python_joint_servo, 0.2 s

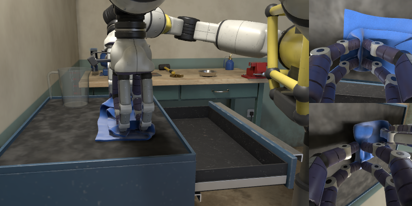R joints 99 28 -89 90 126 -70 -50, 669 28 1044, -19 58 -79, -25 75 61, 2, tips 30 -15 233, 29 13 233, -29 13 233, -29 -12 233. L joints 120 36 -110 113 -68 80 6, 591 201 991, 0 0 -100, 43 -90 0, 3, tips 29 17 233, 29 -12 232, -29 -14 232, -29 15 232. Torso joints 571. Camera 404 945 1242, 16 -96 -24, -99 -16 0
right.servo_j([1.726, 0.489, -1.548, 1.562, 2.199, -1.223, -0.877])
right.gripper.move(0.002)
right.move_thumb(0.030, -0.015, 0.233)
right.move_index(0.029, 0.013, 0.233)
right.move_middle(-0.029, 0.013, 0.233)
right.move_ring(-0.029, -0.012, 0.233)
left.servo_j([2.097, 0.632, -1.916, 1.965, -1.190, 1.400, 0.100])
left.gripper.move(0.003)
left.move_thumb(0.029, 0.017, 0.233)
left.move_index(0.029, -0.012, 0.232)
left.move_middle(-0.029, -0.014, 0.232)
left.move_ring(-0.029, 0.015, 0.232)
torso.move(0.571)

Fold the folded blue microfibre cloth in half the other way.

right.gripper.move(0.000)
right.move_thumb(0.029, -0.006, 0.230)
right.move_index(0.029, -0.001, 0.227)
right.move_middle(-0.029, 0.000, 0.227)
right.move_ring(-0.029, 0.000, 0.227)
left.servo_j([2.112, 0.628, -1.907, 1.963, -1.190, 1.417, 0.088])
left.gripper.move(0.000)
left.move_thumb(0.029, 0.008, 0.230)
left.move_index(0.029, -0.002, 0.228)
left.move_middle(-0.029, -0.003, 0.228)
left.move_ring(-0.029, 0.003, 0.228)
